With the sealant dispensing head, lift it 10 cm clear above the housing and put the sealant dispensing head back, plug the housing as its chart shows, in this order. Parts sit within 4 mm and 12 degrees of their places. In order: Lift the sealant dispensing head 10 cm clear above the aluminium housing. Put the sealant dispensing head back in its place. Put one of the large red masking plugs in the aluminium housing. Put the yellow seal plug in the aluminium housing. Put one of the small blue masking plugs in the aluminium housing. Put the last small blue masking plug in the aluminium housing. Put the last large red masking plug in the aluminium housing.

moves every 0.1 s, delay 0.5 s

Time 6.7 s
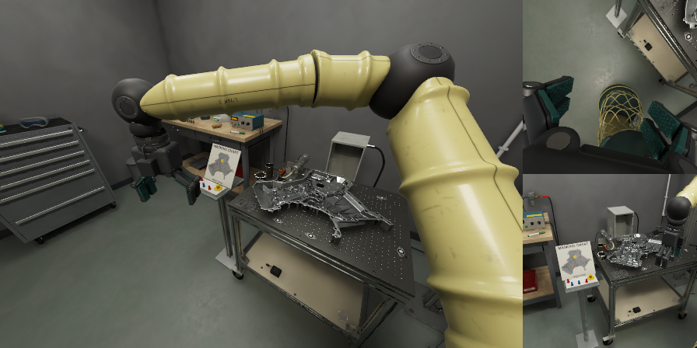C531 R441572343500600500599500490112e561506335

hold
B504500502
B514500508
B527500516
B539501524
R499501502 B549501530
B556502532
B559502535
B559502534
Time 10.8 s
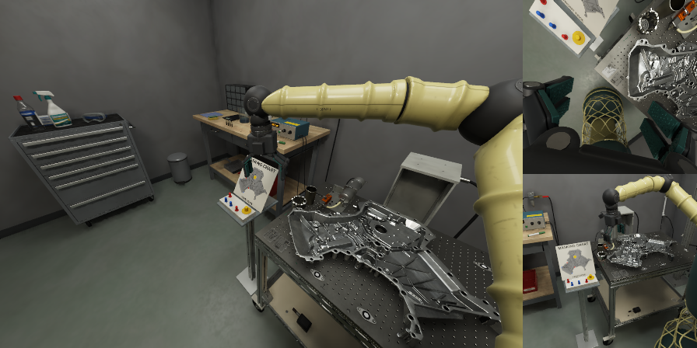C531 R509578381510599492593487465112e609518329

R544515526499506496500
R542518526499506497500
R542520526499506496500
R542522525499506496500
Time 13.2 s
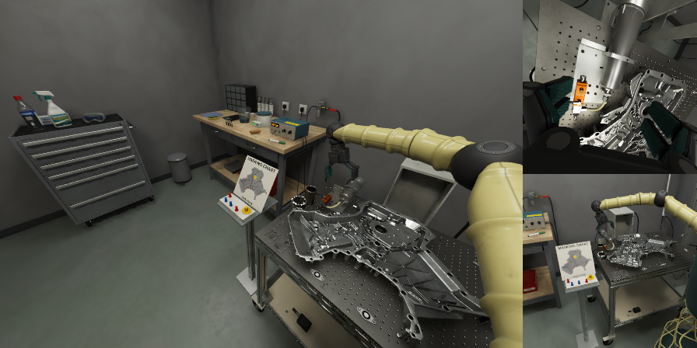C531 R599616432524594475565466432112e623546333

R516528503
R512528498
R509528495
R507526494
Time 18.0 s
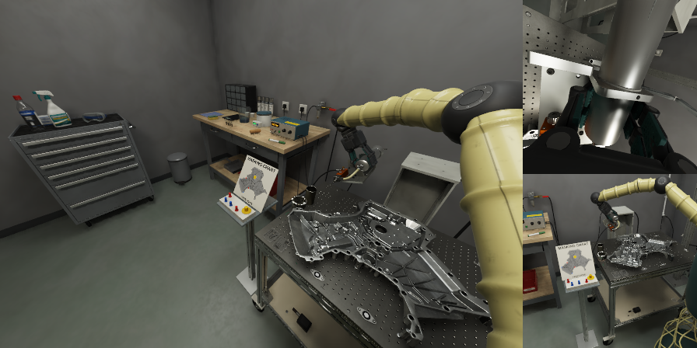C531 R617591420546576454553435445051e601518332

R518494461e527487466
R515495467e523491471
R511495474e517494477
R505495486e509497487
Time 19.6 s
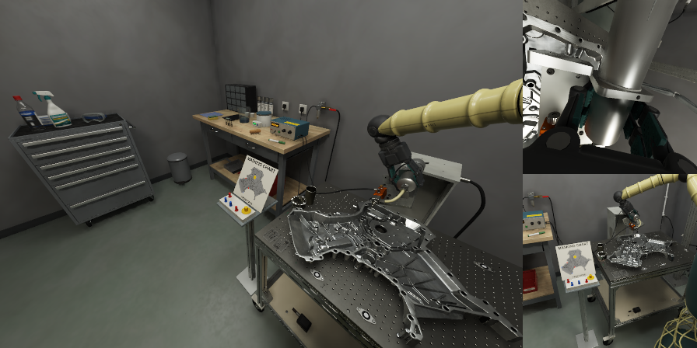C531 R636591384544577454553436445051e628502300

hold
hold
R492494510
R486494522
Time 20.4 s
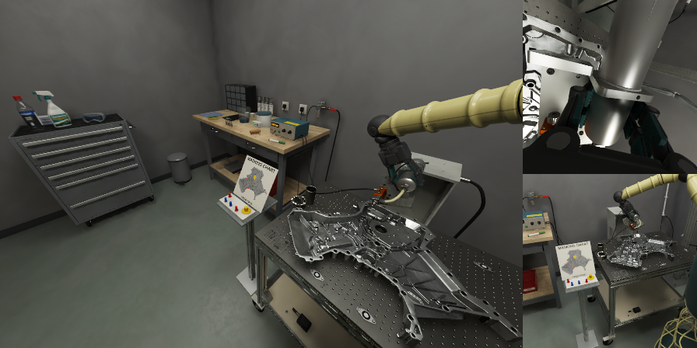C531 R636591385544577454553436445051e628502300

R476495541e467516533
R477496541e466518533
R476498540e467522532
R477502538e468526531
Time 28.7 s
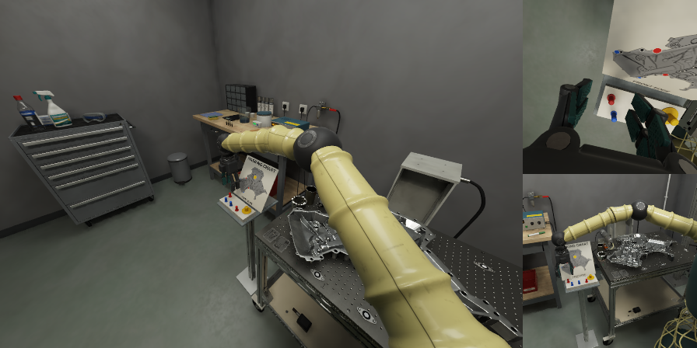C531 R460631443500600500568500427068e534544353

R500512499
R500507499
hold
hold
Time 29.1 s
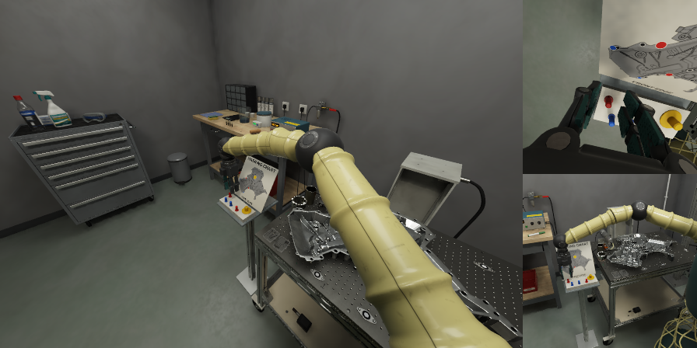C531 R461637441500600500568500427032e536545353

R500499500
R500499500500500500467
hold
hold
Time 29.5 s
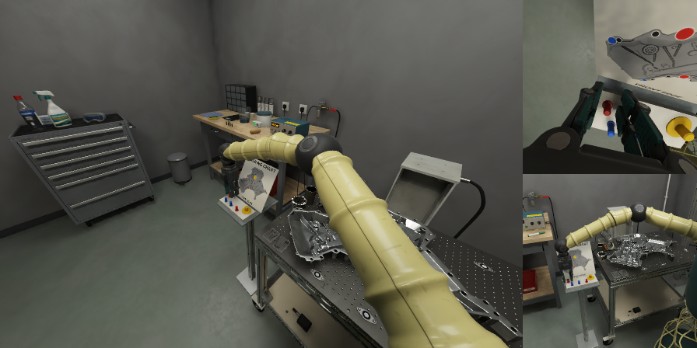C531 R461642441500600500568500427033e536548354

R500500500
hold
hold
R500498500e498497499
R500489500e499491497
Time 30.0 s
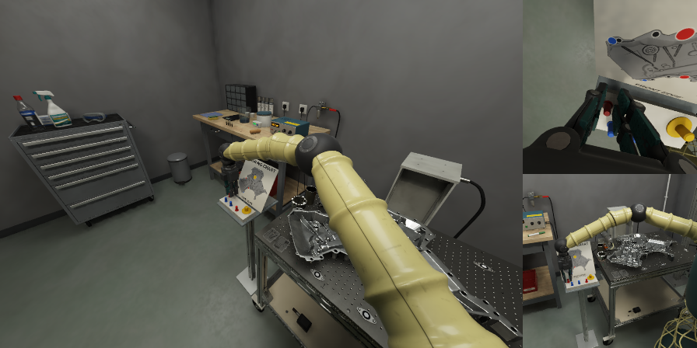C531 R461642441500600500568500427011e536548354

R500477500e502486495
R501464499e503481495
R503456497e506476493
R514460489e519468491
R526471479
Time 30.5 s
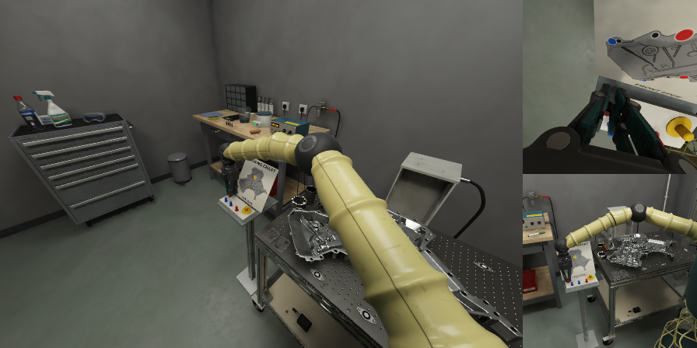C531 R461641441500600500568500427010e535548354

R536483473
R541494470
R542500469e546472486
R543500468e543474484
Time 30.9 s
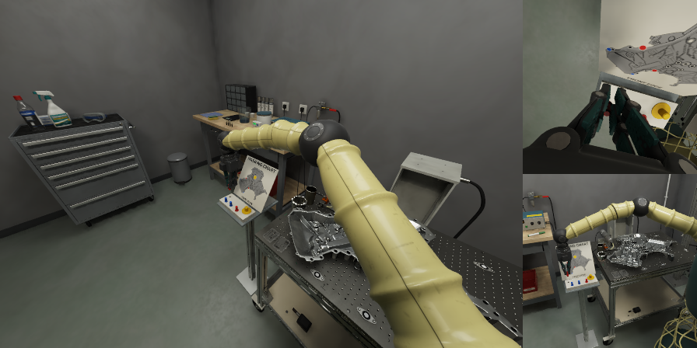C531 R462625440500600500568500427010e537539352

R543500468e543477483
R544500470e542481483
R545500473e542484483
R546500475e542486482
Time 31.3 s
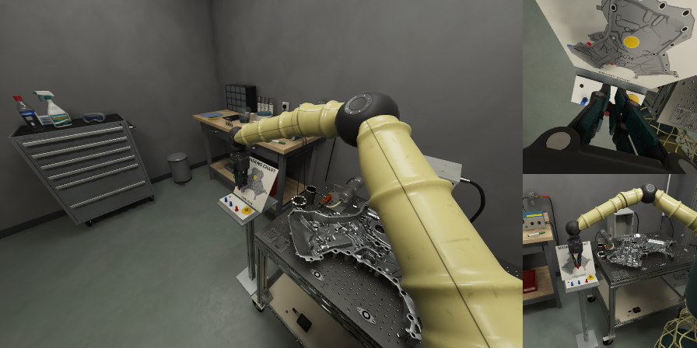C531 R478620428500600501568501427010e555524346

R547501478e541489481
R548501480e540492481
R550500484e540494480
R551498488e540496480
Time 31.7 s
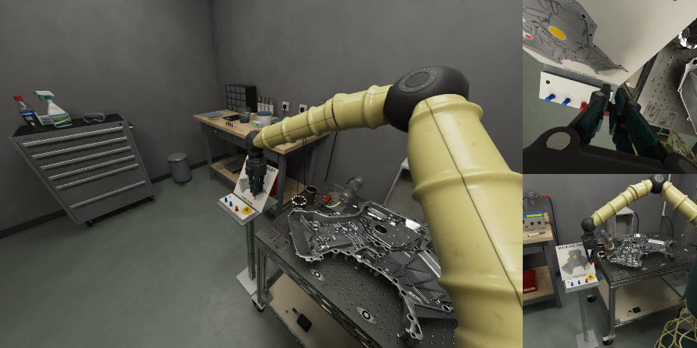C531 R497619414499600501568501427010e573513338

R552499492e539499480
R552499495e537501481
R552499496e535502481
R552499496e534502480
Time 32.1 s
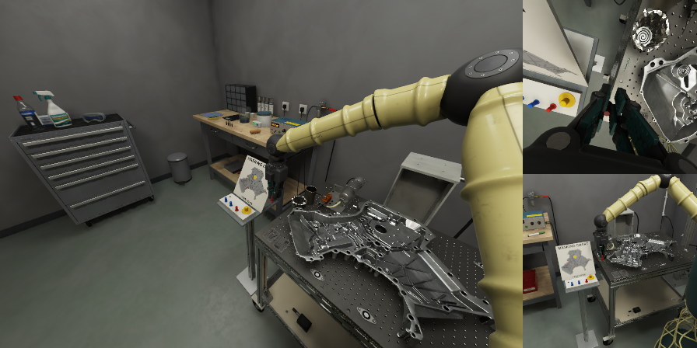C531 R518619404499600500568501427010e592508330

R551499496e533504479
R551499496e532505479
R551500496e531506478
R549502497e529507480
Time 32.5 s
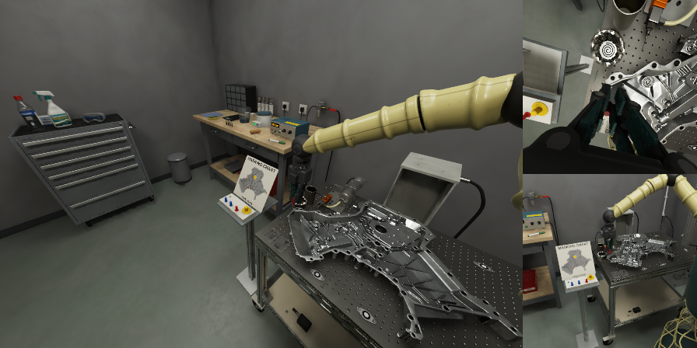C531 R541619401499600500568501427010e609507320

R538511498e521510488
R524520498e512510497
R511521499
R503514500
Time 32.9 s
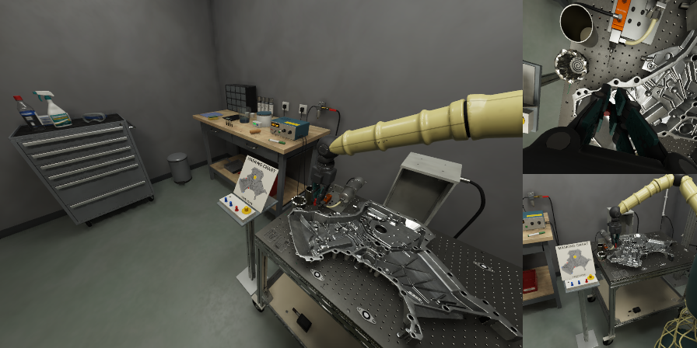C531 R564619399499600500568501427010e625509311

R499507500
hold
hold
hold
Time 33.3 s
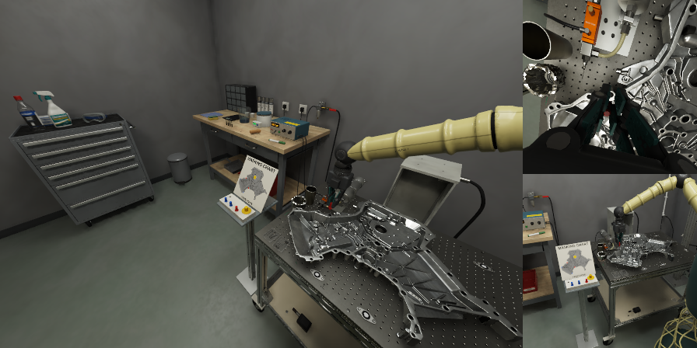C531 R578625397499600500568500427010e634513305

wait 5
R499500499
hold
hold
hold
R501505499
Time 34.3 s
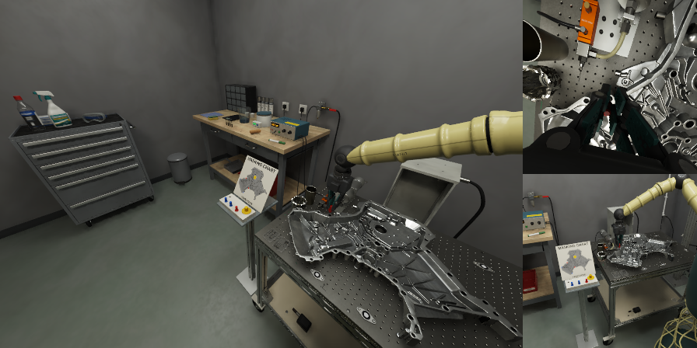C531 R579628398500600500568500427010e635515306

R502509498
R501511498
R500511499
R500510500
R500509500
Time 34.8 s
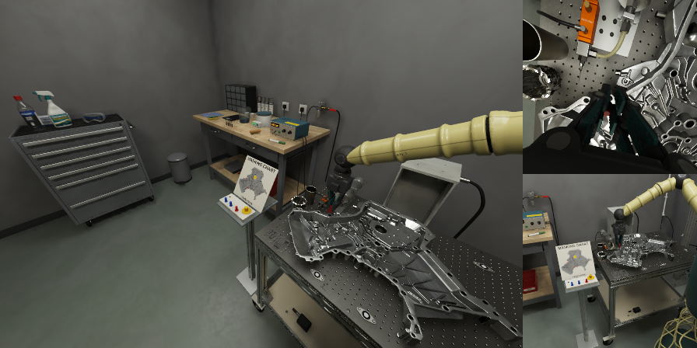C531 R579628397500600500568500427010e635515306

R499506500
hold
hold
R500502499500500500529
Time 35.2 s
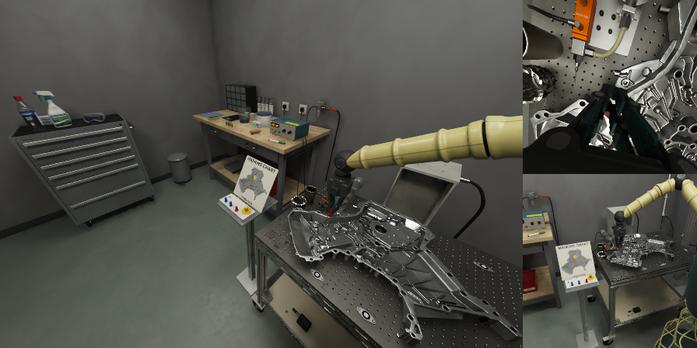C531 R579632397500600500568500427010e635517307

hold
hold
hold
hold
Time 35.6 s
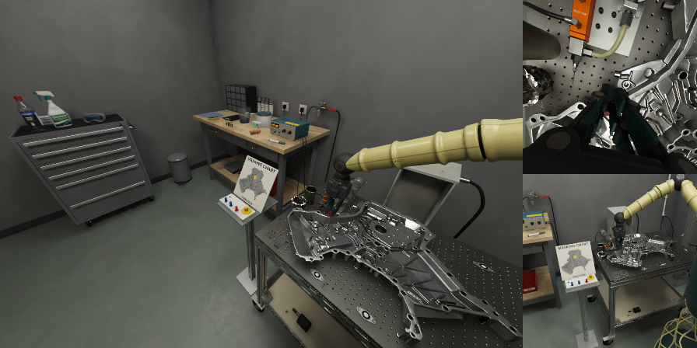C531 R579634397500600500568500427010e635518308

hold
R499494500
R498482500
R490473500
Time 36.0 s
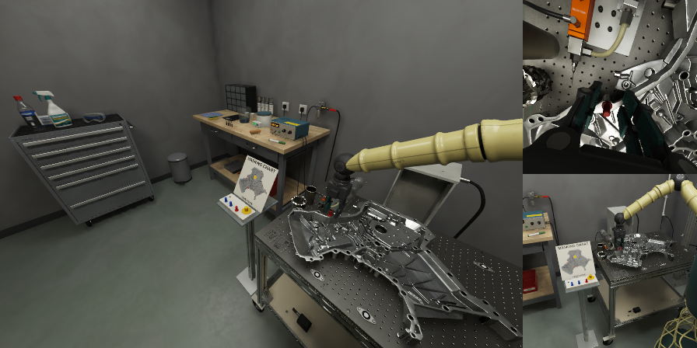C531 R579635397500600500568500427040e635518308

R476470501e486483500
R461477502e476483509
R451490503e470488517
R446498503e467492521
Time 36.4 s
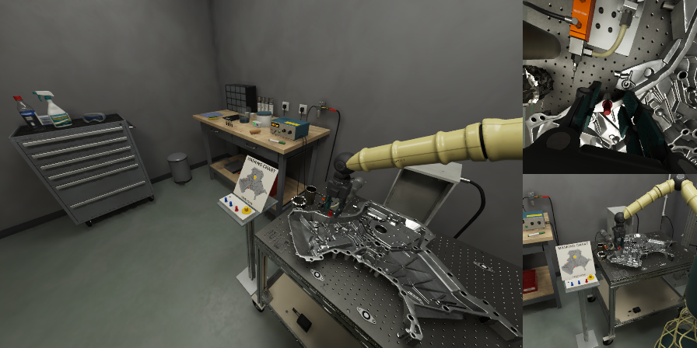C531 R579633397500600500568500427040e635518308

R445500503e466494522
R445499503e465495521
R445500503e464496521
R445500503e464497520
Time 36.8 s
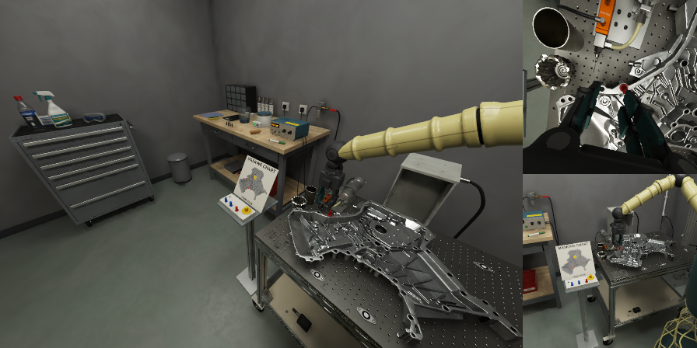C531 R567622397500600500568500427040e630511308

R446499504e463499519
R447500505e462501519
R447500507e461503519
R446500510e460504518
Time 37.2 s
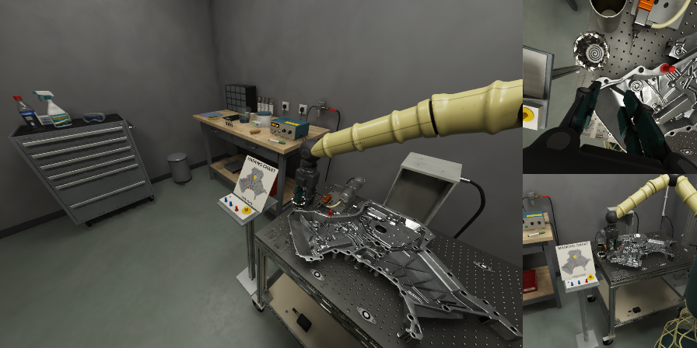C531 R542622399500600500568500427040e614508318

R447500513e459507518
R448500517e458510518
R450500520e459513517
R458506519e464516516
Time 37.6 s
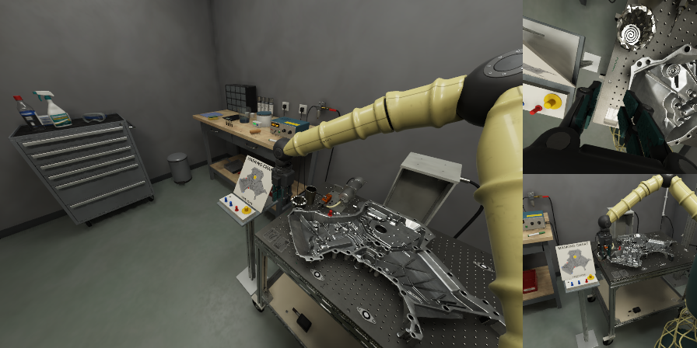C531 R515622402500600500568499427040e592508329

R470517514e472517514
R483522508
R494519503
R499512501
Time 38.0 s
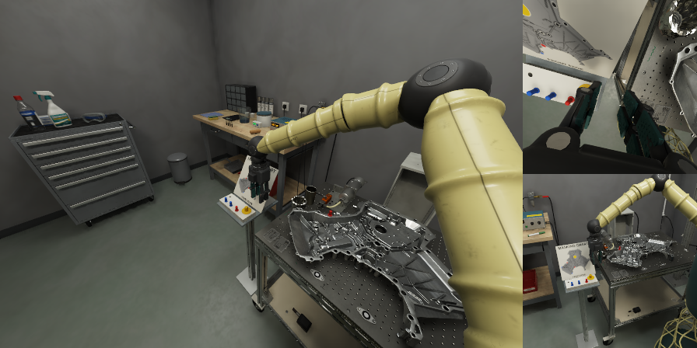C531 R495622408500600499568499427040e578511336

R501505500
hold
hold
hold
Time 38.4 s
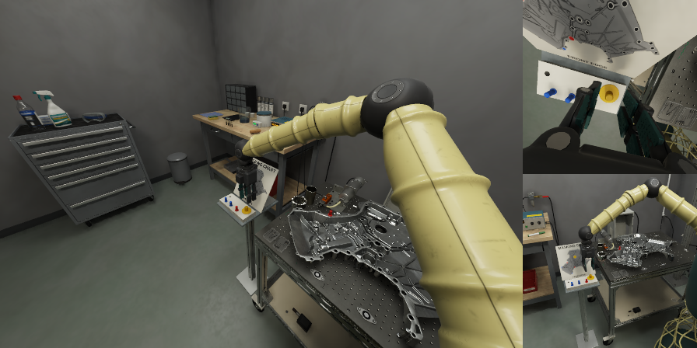C531 R484630414500600499568499427040e565519343

hold
hold
hold
hold
R502508499
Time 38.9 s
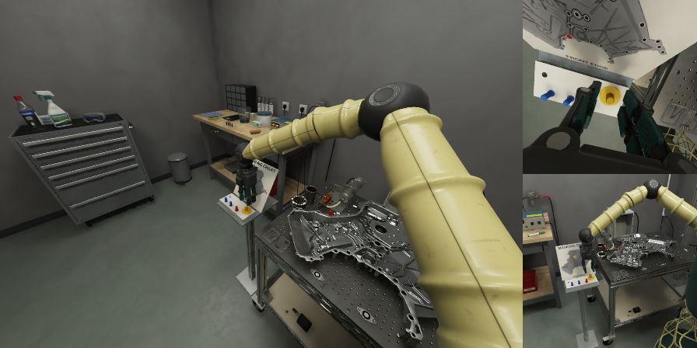C531 R484631414500600500568500427040e565519343

R503515498
R502519498
R501519498
R500516499e496505503
R500512500
hold
R500501499
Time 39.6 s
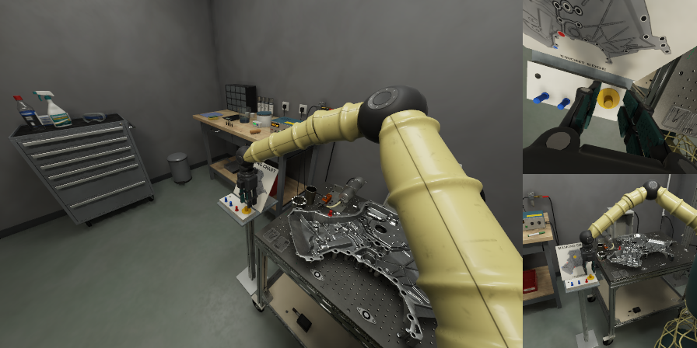C531 R485636414500600500568500427040e565521344

hold
hold
R500500500500500500460
hold
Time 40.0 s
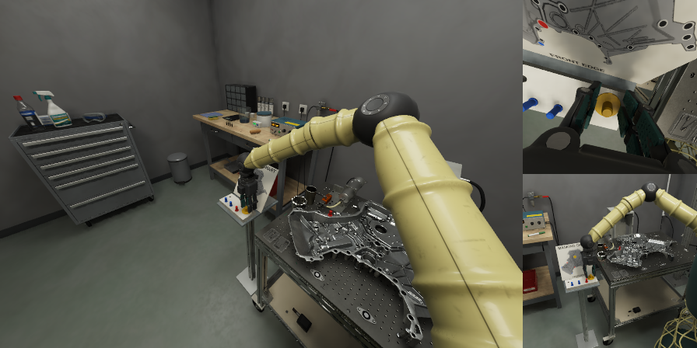C531 R485642413500600500568500427040e564524346

hold
hold
hold
hold
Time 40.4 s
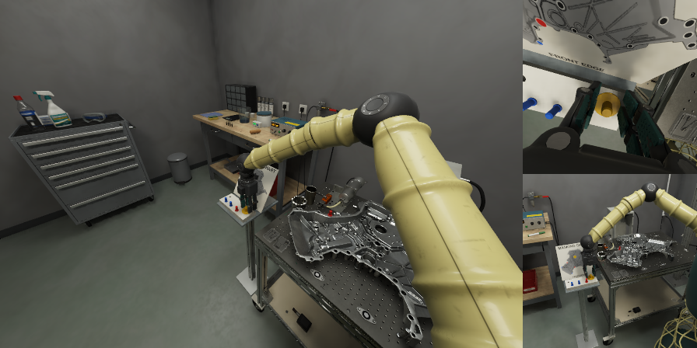C531 R485642413500600500568500427040e564524346

R500498500
R500488500
R500475500
R501462499
R505455498e509477486
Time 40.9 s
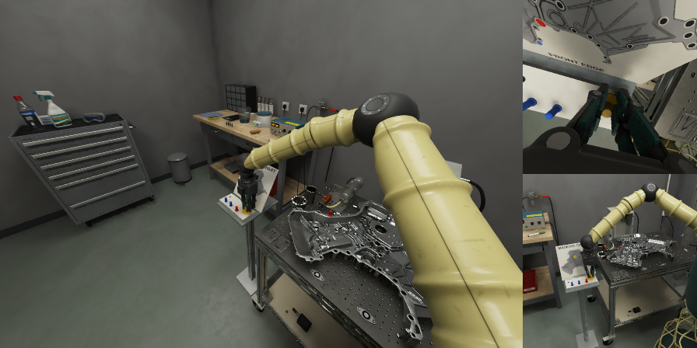C531 R485642413500600500568500427016e564524346

R519461493e519475483
R534473486e532478482
R545487483e540483482
R550496482e542488482
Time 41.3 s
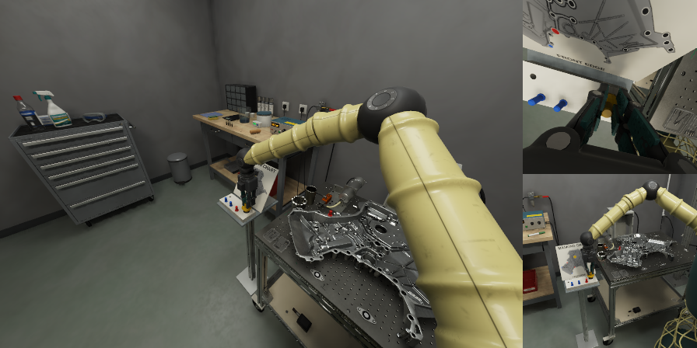C531 R485635413500600500568500427016e565522345

R551500484e542492482
R551501486e542495482
R553501487e541496481
R554500488e541497479
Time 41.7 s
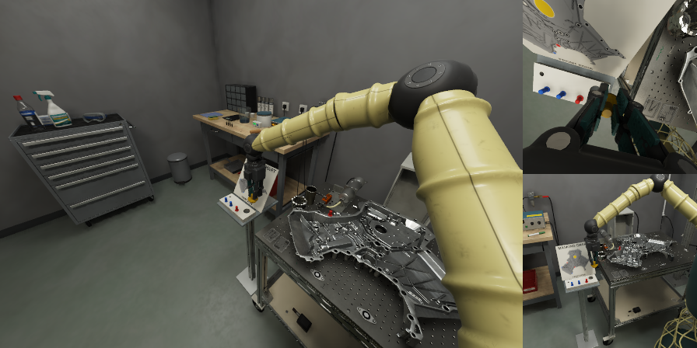C531 R496620409500600501568501427016e574511337

R552498488e540498478
R552499488e539499477
R553500490e537501477
R552500490e537503476
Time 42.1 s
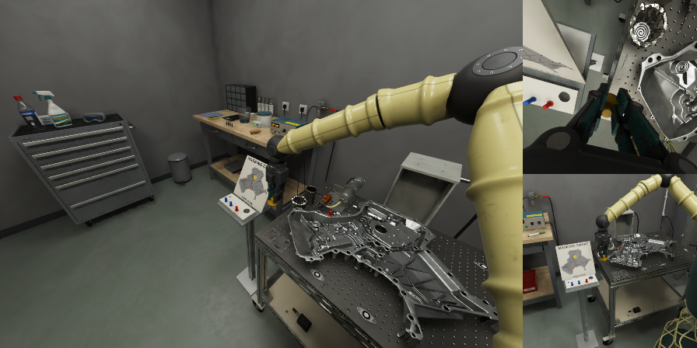C531 R518620402499600500568501427016e593507329

R552500490e536504475
R552499490e535504474
R553500490e534506473
R553500490e533507472
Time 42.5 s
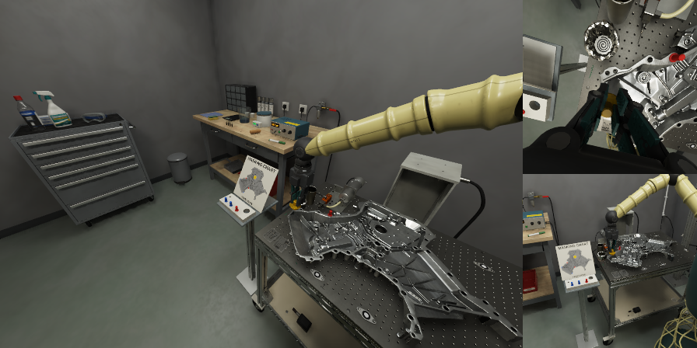C531 R542620396499600500568501427016e611506318

R553500491e532509472
R554499491e531510472
R554500491e530510471
R553500491e527511472
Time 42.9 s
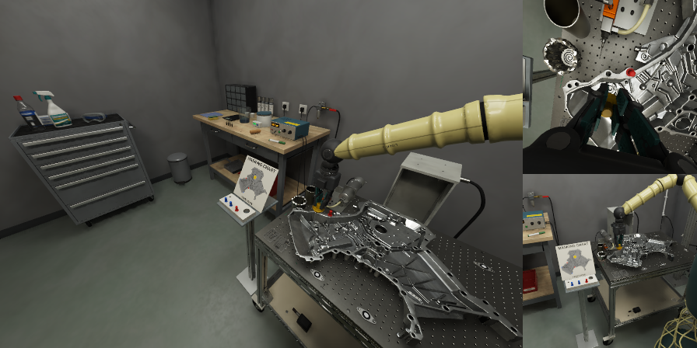C531 R565620391499600500568501427016e628508307

R552499490e526512471
R552499490e524513472
R552501491e523514472
R549504491e520515476
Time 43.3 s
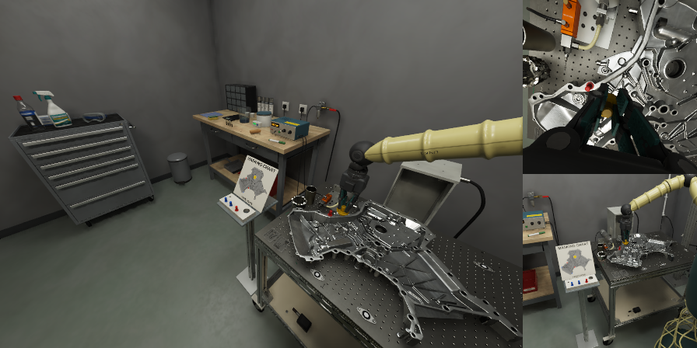C531 R589620387499600500568501427016e643512293

R537514494e514514486
R521525497e508512498
R508525499
R502517500
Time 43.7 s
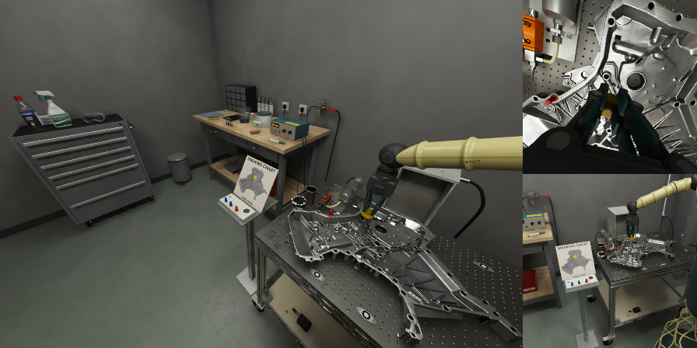C531 R613620382499600500568501427016e655518280

R499508499
hold
hold
hold
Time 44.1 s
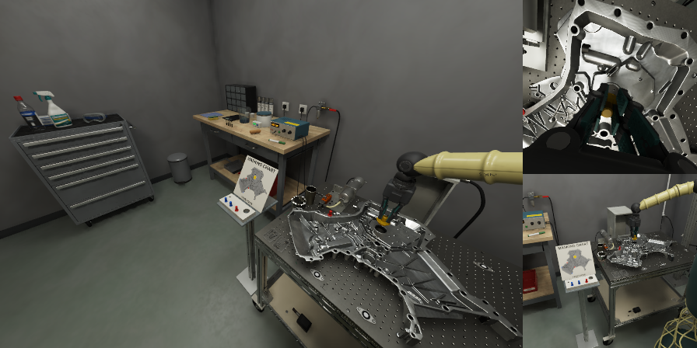C531 R626628379499600500568500427016e662525273

hold
hold
hold
hold
hold
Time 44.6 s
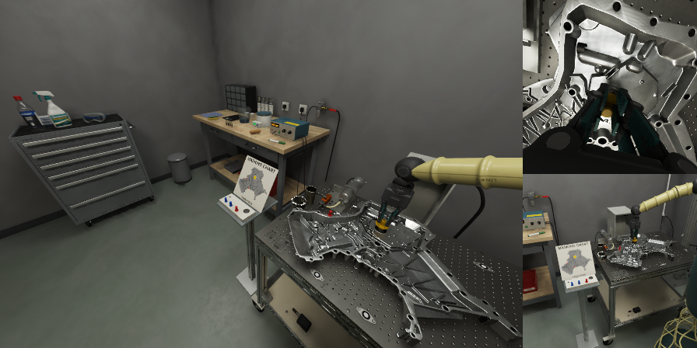C531 R627631379500600500568500427016e662526275

R499499500
hold
R499499500
R499499500
hold
R500500500
R502504500
R503509500
R502511500
R501511500
R500510499
R499509499
R499505500
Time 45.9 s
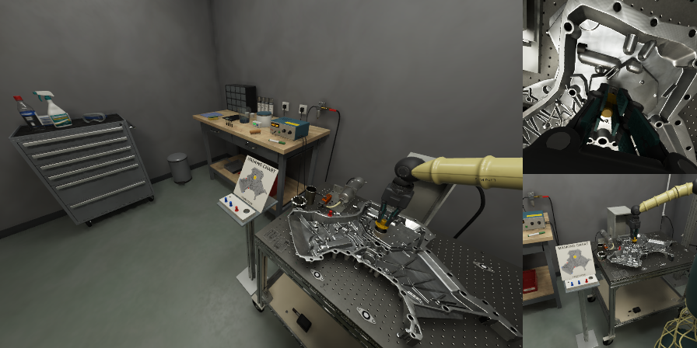C531 R627632380500600500568500427016e662527275

R499502500
hold
hold
R499502500500500500515
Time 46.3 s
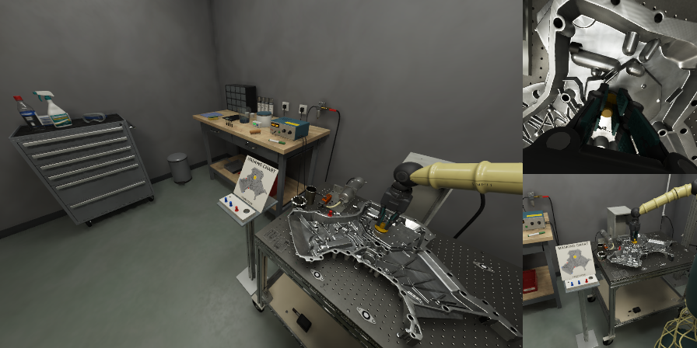C531 R628637379500600500568500427016e663528276

hold
hold
hold
R500493500
R500482500
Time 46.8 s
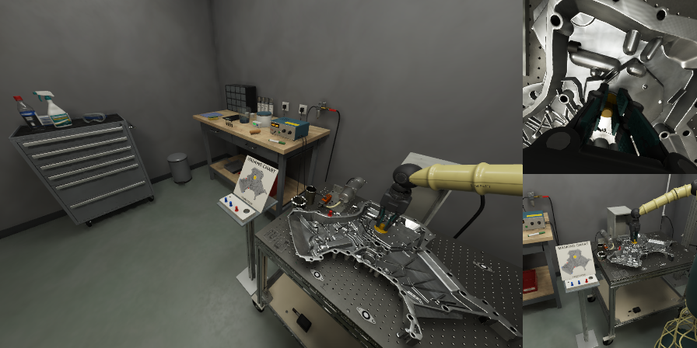C531 R628638380500600500568500427017e663529277

R494470500
R484462501
R471468504
R457482507e480480518
